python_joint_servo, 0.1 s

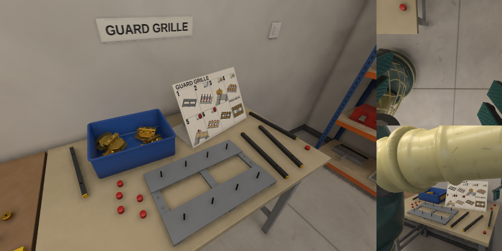R joints 120 74 58 124 95 84 -133, 581 -386 309, 0 0 -100, 1 -100 0, 112. Torso joints 753. Base. Camera 214 452 555, 79 -19 -58, -22 -98 1
arm.servo_j([2.100, 1.285, 1.014, 2.160, 1.665, 1.458, -2.324])
arm.gripper.move(0.112)
torso.move(0.753)
base.move(0.000, 0.000, 0.000)

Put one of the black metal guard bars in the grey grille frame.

arm.servo_j([2.068, 1.209, 1.005, 2.183, 1.657, 1.396, -2.250])
